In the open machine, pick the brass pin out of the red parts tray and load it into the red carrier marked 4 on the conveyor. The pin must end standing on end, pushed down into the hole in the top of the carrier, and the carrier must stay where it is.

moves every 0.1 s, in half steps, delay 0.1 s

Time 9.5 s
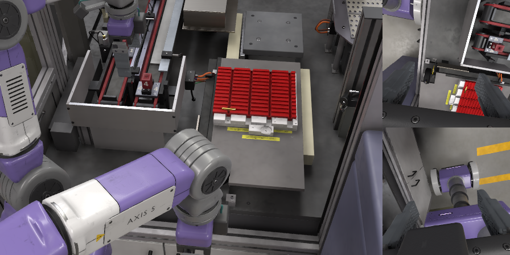C548 R496689347500600500488500401094e438621299 L457693471500600500512500599094e415618411

hold
L507504505500492500500
L516508509500478500500
L527514517500462503500
L537522524500448507500
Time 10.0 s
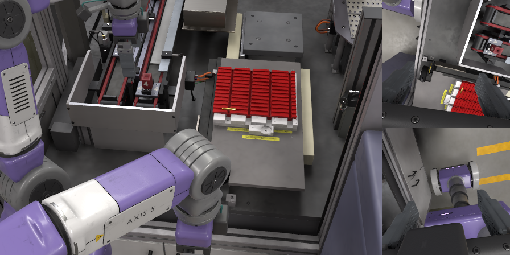C548 R496689347500600500488500401094e438621299 L459694472500600500501500600094e416619412

L546528528499436509500
L551534531496430509500
L550538530495428511500
L552540527492428511500
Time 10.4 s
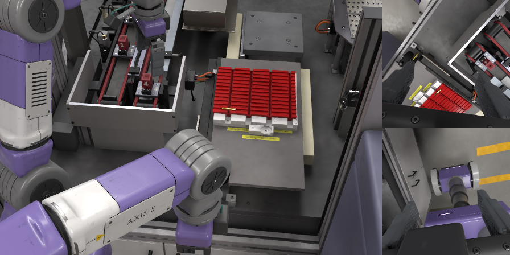C548 R496689347500600500488500401094e438621299 L469700478493600496455500589094e427623421

L552540524490428510500
L552542524490428510493
L552544524486428510500
L554546524484428508486
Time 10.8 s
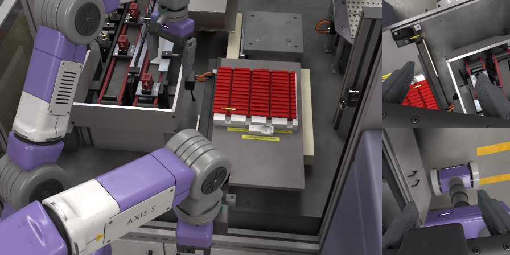C548 R496689347500600500488500401094e438621299 L480709483490598484415500553094e441633433

L552548524481428506500
L551548521480430503479
L550550523480430501500
L549552520480430498493
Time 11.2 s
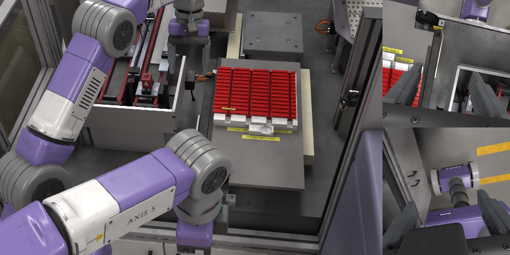C548 R496689347500600500488500401094e438621299 L492719488499594467400500503073e452649444

L549554520477430494500
L552554520478430489493
L551554521479430488500
L545554522480430486493
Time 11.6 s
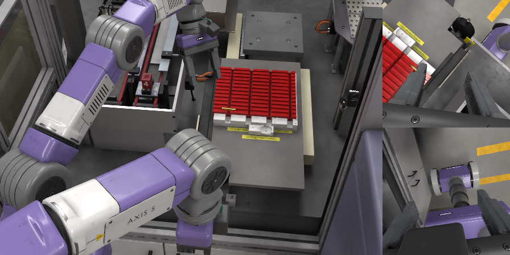C548 R496689347500600500488500401094e438621299 L503731492523587457412500453059e454665452

L542554524481428482500
L540556523483430478500
L534554521488434479500
L529550518491438479500
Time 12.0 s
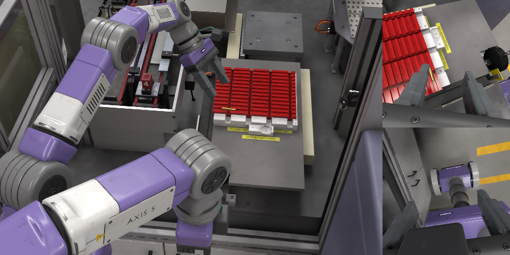C548 R496689347500600500488500401094e438621299 L512743497554576465446499416052e451668455

L523544516494448481500
L515538513497458483500
L507526510499468487500
L503516507499478492500
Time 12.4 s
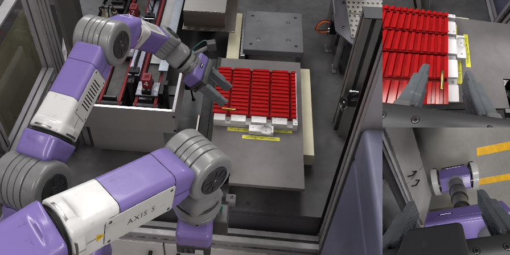C548 R496689347500600500488500401094e438621299 L516752500573567484479500402052e447667457

L502510504501488496500
hold
hold
L500500500500500500465
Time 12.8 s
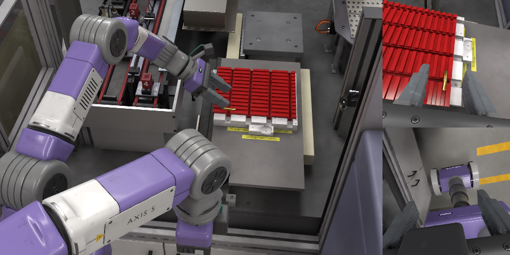C548 R496689347500600500488500401094e438621299 L517753501576564490487500401052e445666457

L500506497
L500514497500498500500
L498520499
L497524498
L497524498
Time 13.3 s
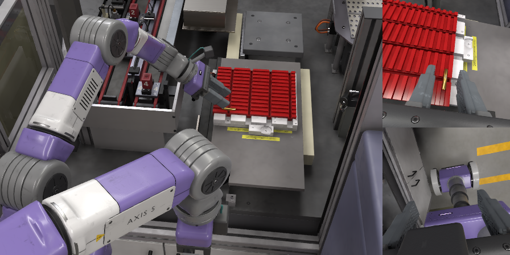C548 R496689347500600500488500401094e438621299 L516756500576564491488500401028e445667458

L498524499
L500518500500498500500
L500514500
L500510500
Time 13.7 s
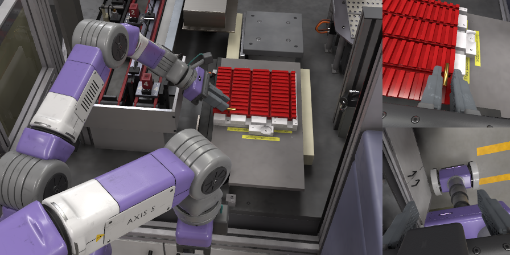C548 R496689347500600500488500401094e438621299 L516761500576564491488500401017e445671459

L500508500
hold
hold
L500506500500500500483
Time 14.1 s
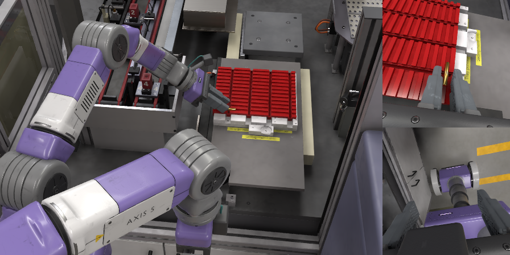C548 R496689346500600500488500401094e438621299 L516762500576564491488500401017e445671459

hold
hold
hold
hold
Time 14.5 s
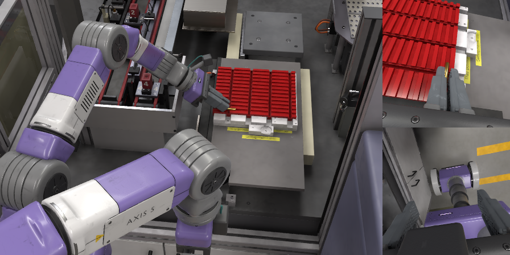C548 R496689346500600500488500401094e438621299 L516762500577564491488500401007e445672459

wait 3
L500492500
L498476499499500504500
L494458501500502510500
L484450501503506517500
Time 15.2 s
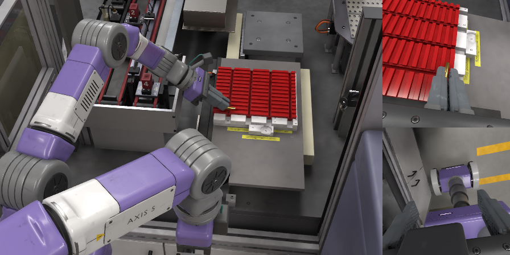C548 R496689347500600500488500401094e438621299 L516760500576565491489500401007e445669458

L475446504504508525500
L464444509504508532500
L455446515505508535500
L447450516505508535500
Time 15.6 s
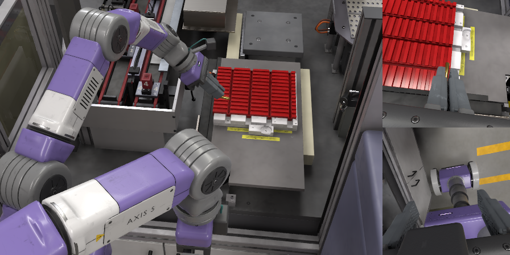C548 R496689347500600500488500401094e438621299 L511748501563577490484500401007e448659453

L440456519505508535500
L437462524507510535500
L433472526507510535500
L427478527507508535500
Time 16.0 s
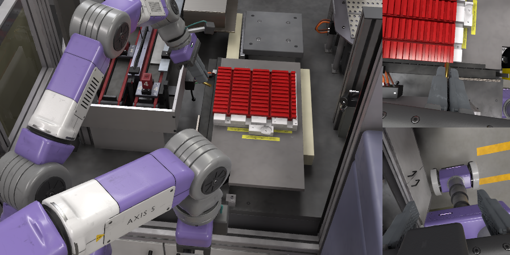C548 R496689347500600500488500401094e438621299 L499739505541591491478500403007e449653448

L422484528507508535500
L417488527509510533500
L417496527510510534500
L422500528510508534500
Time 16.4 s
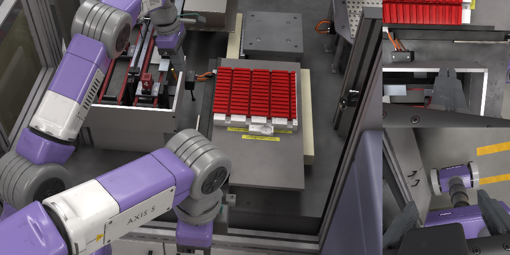C548 R496689347500600500488500401094e438621299 L482735512517598495471500404000e450653447

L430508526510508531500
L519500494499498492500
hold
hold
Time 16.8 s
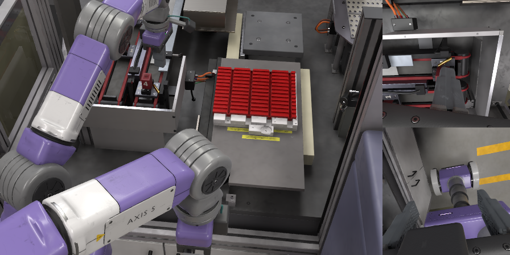C548 R496689347500600500488500401094e438621299 L473735515504600499468500405000e451653447

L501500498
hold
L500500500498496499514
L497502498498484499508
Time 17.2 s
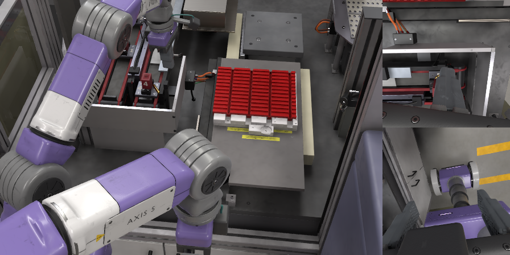C548 R496689347500600500488500401094e438621299 L476735514508600498469500405000e451652447

L491506496498470499513
L487508494500456500500
L485510494500444500513
L484514491500436500500
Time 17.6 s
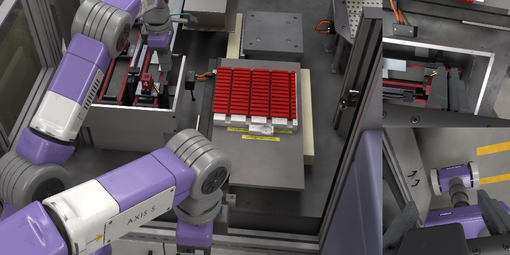C548 R496689347500600500488500401094e438621299 L474736513509600499489500401013e450651446

L483518493501432498500
L485520494501432498500
L485522494500432497500
L485524494501430498500
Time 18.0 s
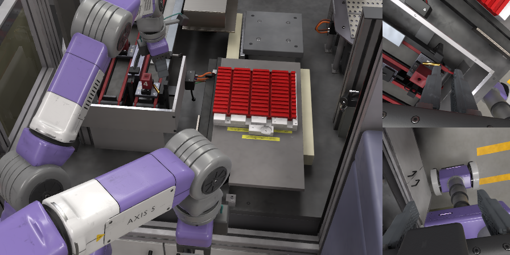C548 R496689347500600500488500401094e438621299 L471739512509599504538500407019e452648443

L487524494501430498500
L489522495500430500500
L490520497500432500500
L492520497503438500500
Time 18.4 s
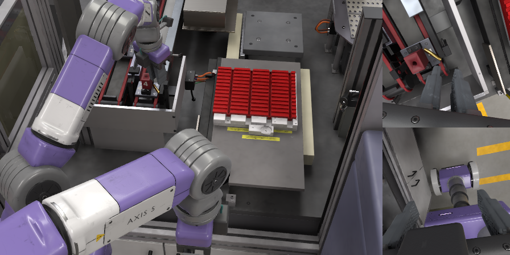C548 R496689347500600500488500401094e438621299 L468744510507599508579499438019e455648441

L494518498503446500500
L496514499500456500500
L497510500500464500500
L499508502500474500500e521514495
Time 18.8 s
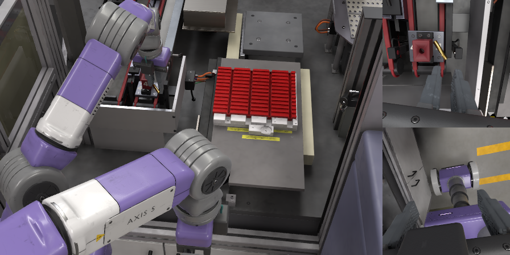C548 R496689347500600500488500401094e438621299 L466748510504599512597499475019e459650440

L499504502500484500500e519512494
hold
L500500500
L500500500500500500500
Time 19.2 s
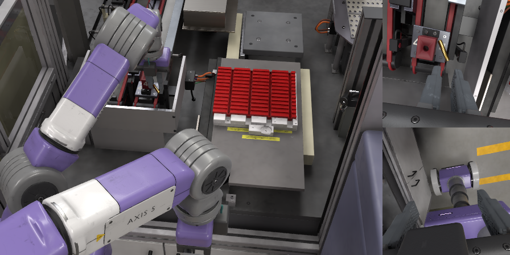C548 R496689347500600500488500401094e438621299 L466749510502599512599499488019e462652439

hold
L500502500
L499506502502500501500
L499510502e508508499
L499510502503500500500e511510498
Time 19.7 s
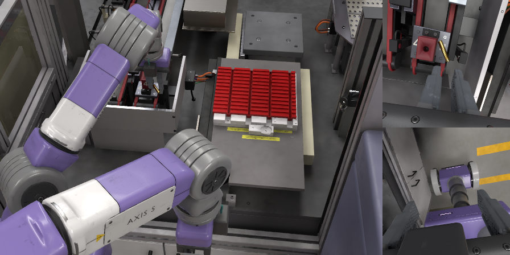C548 R496689347500600500488500401094e438621299 L466750511502599513599500488019e462653439

L500510503e511508498
L500510503503500500500
L500510503
L499512502
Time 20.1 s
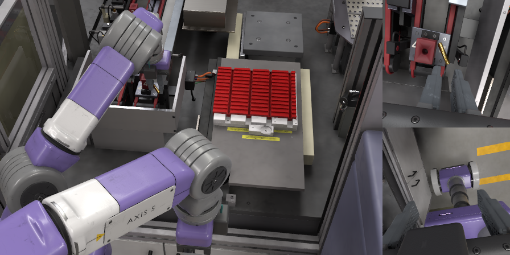C548 R496689347500600500488500401094e438620299 L466752511502599514599500488019e465654439

L499512502503500500500
L499512502
L500510503
L500510503
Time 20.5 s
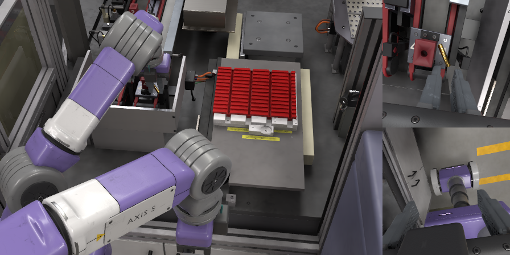C548 R496689347500600500488500401094e438621299 L466755511502599516599500488019e465656439

L499510502
L500512500
L502512501
L502510501
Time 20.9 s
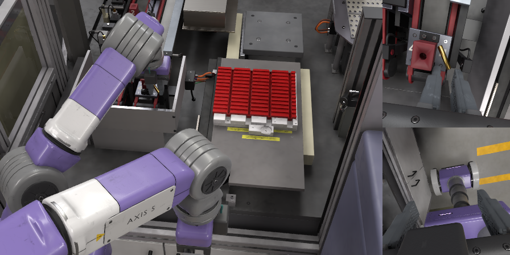C548 R496689347500600500488500401094e438621299 L466757512502599515599499488019e465657440

L499510502
L499510502
L499510502
L500508503
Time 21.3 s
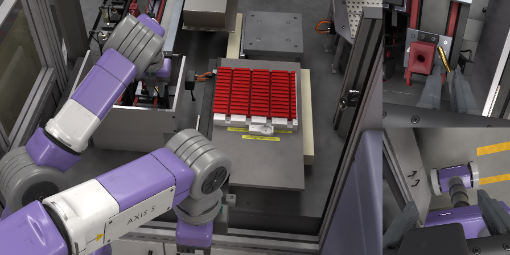C548 R496689347500600500488500401094e438621299 L466759512502599516599500488019e465659441

L502508501
L500508500
L500506500
L500504500
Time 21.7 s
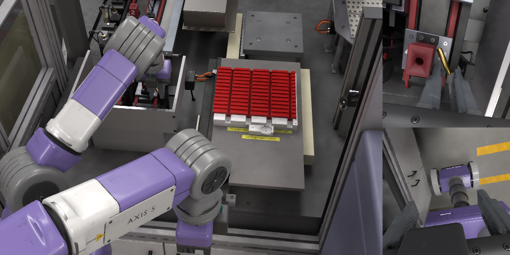C548 R496689347500600500488500401094e438621299 L466761512502599516599499488019e466660442

L503504500
L502504501
L500500500
hold
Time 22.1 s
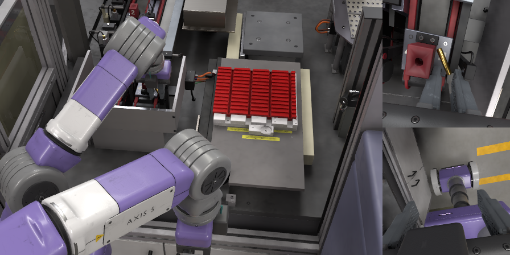C548 R496689346500600500488500401094e438621299 L466761512502599516599500488019e466660442

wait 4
L502500501500500500495
hold
hold
L500500500500500500505
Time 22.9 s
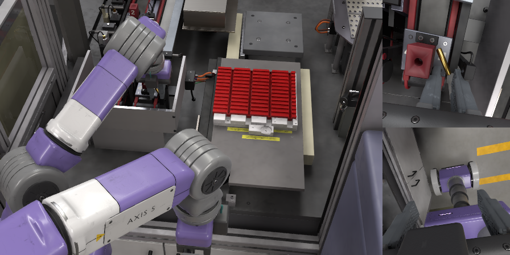C548 R496689347500600500488500401094e438621299 L466761512502599516599500488019e466660442

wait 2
L500500500500500500497
hold
L500500500500500500494
hold
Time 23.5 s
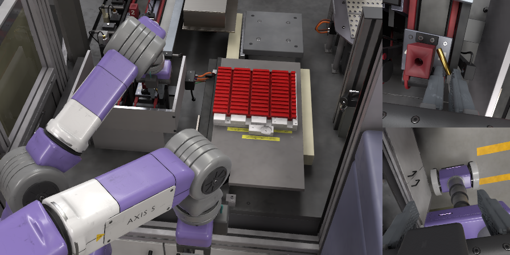C548 R496689347500600500488500401094e438621299 L466761512502599516599500488014e466660442

L500500500500500500504
hold
L501500498500500500495
hold
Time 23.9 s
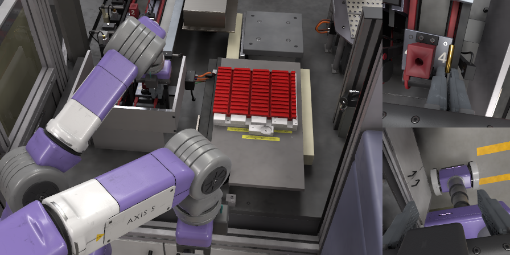C548 R496689347500600500488500401094e438621299 L466761513502599516599500488008e466660442

hold
hold
hold
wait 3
L498492499
